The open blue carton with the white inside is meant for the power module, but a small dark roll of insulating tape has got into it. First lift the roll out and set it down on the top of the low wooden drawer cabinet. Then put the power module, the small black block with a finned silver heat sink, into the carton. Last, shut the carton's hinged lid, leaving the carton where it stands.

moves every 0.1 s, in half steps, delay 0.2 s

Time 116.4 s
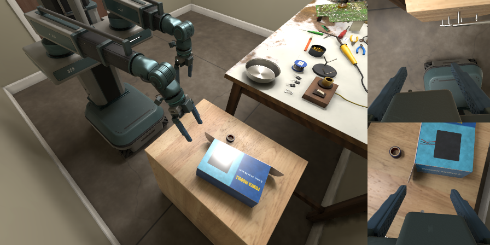C552 R514635344544587476452500412080e466580373 L503643429500600500433500426080e484580446

hold
hold
hold
hold
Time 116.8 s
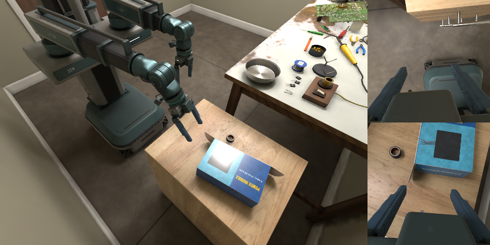C552 R514635344544587476452500412080e466580373 L503643429500600500433500426080e484580446

done
